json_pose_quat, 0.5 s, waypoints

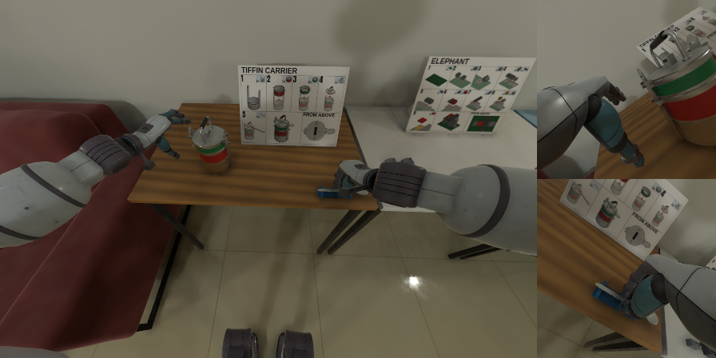R 578 -230 33, 5 0 -100, 100 4 5, 6, tips 22 44 153, 30 70 155, 6 70 154. L 745 370 94, 55 -16 -82, -79 22 -57, 119, tips 22 14 151, 29 -128 154, 5 -130 155. Base. Head 3 54. Camera 226 4 559, 59 3 -81, 5 -100 0
{"right": {"position": [0.578, -0.230, 0.033], "rotation": [0.019, 0.692, 0.722, 0.019], "gripper": 0.006, "thumb": [0.022, 0.044, 0.153], "index": [0.030, 0.070, 0.155], "middle": [0.006, 0.070, 0.154]}, "left": {"position": [0.745, 0.370, 0.094], "rotation": [0.180, -0.576, 0.760, -0.242], "gripper": 0.119, "thumb": [0.022, 0.014, 0.151], "index": [0.029, -0.128, 0.154], "middle": [0.005, -0.130, 0.155]}, "base": [0.000, 0.000, 0.000], "head": [0.051, 0.942]}

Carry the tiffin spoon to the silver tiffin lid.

{"right": {"position": [0.579, -0.217, 0.034], "rotation": [0.020, 0.692, 0.722, 0.018], "gripper": 0.000, "thumb": [0.023, 0.052, 0.151], "index": [0.030, 0.064, 0.153], "middle": [0.006, 0.067, 0.153]}, "left": {"index": [0.029, -0.130, 0.154], "middle": [0.005, -0.131, 0.155]}}
